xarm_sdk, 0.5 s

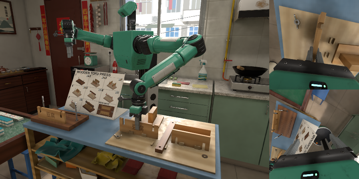R 537 -59 372, 0 -1 -100, -34 -94 1, 110. L 381 608 55, -1 0 -100, -83 -56 0, 10. Base. Camera 825 1280 476, -51 -82 -27, -85 53 0
right.set_servo_cartesian([536.5, -58.9, 371.7, 179.7, -0.2, -20.2])
right.set_gripper_position(850)
left.set_servo_cartesian([380.8, 608.2, 54.9, 179.8, 0.2, -55.7])
left.set_gripper_position(75)
base.move(0.0, 0.0, 0.0)

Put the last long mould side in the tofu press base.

left.set_servo_cartesian([384.1, 601.2, 103.7, 180.3, 0.4, -55.7])
left.set_gripper_position(0)
